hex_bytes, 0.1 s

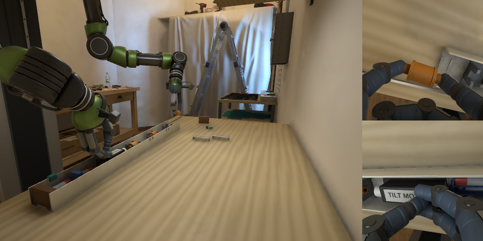R -193 197 495, 11 95 28, -36 30 -88, 0, tips 0 0 142, 12 -1 144, -12 -1 144. L -25 172 938, 0 100 -1, -17 -1 -99, 11, tips 0 25 145, 12 -27 149, -12 22 98. Base. Camera 246, 0 22 97, 100 0 0

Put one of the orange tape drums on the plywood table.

800800800800800800FFF80080080080080080080080080080F7AC88E800800800FFF800800800800800800800800800800800800
